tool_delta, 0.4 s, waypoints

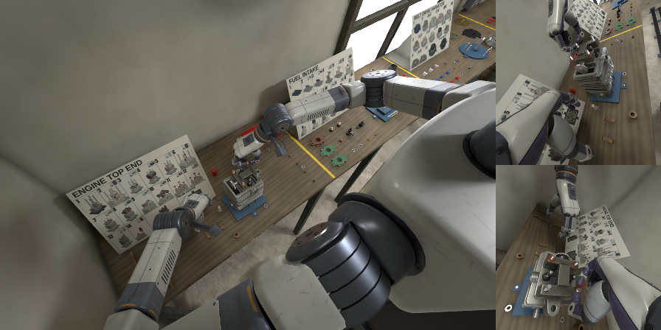R -10 738 475, 0 100 0, -98 0 -22, 6, tips 18 29 107, 19 56 108, 7 44 65, -10 43 57, -22 41 52. L -151 780 296, 0 100 0, -22 0 -98, 81, tips 15 2 124, 24 -95 125, 6 -95 125, -10 -40 66, -21 -39 59. Base. Camera 950, 0 84 54, 100 0 0

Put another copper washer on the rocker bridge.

R500500500500500500506t500495501i500505500m500500500r500500500l500500500 L500500500500500500501t500500500m500500500r500500500l501500500 B500500500
